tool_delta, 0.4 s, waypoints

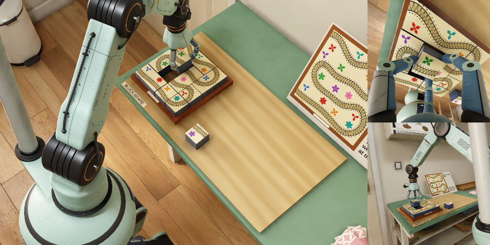R -96 1245 1035, 1 100 0, 62 0 -78, 58, tips 0 -34 146, 33 19 146, -33 19 146. Base. Camera 1345, -6 85 53, 100 7 0

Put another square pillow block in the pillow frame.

R500500506500500500485t500507498i480494494m520494494 B500500500
